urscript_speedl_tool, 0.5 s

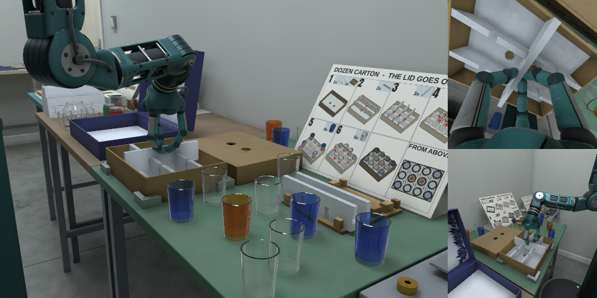R -144 280 972, -3 100 7, 54 8 -84, 8, tips 0 -17 152, 9 5 150, -9 5 150. Base. Camera 363, 0 28 96, 100 0 0

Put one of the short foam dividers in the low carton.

speedl(in_tool([-0.001, 0.000, 0.015, 0.00, 0.00, 0.00]), a=5)
rq_move(255)
set_thumb([0.000, 0.000, 0.000])
set_index([0.000, 0.000, 0.000])
set_middle([0.000, 0.000, 0.000])
set_base([0.000, 0.000, 0.000])
